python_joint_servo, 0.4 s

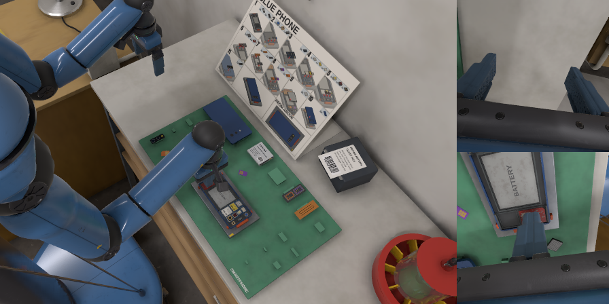R joints -7 2 102 0 -104 -79, 442 -171 48, 0 0 -100, -100 6 0, 0. L joints 0 16 99 0 -114 0, 520 216 132, 1 0 -100, 0 100 0, 94. Torso joints 780. Base. Camera 125 -563 1069, 35 36 -86, 78 -63 6
right.servo_j([-0.123, 0.028, 1.780, -0.001, -1.807, -1.384])
right.gripper.move(0.000)
left.servo_j([-0.001, 0.273, 1.733, -0.003, -1.992, 0.000])
left.gripper.move(0.094)
torso.move(0.780)
base.move(0.000, 0.000, 0.000)

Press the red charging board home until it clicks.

right.servo_j([-0.120, 0.027, 1.749, -0.001, -1.776, -1.386])
left.servo_j([-0.002, 0.275, 1.728, -0.003, -1.991, 0.000])
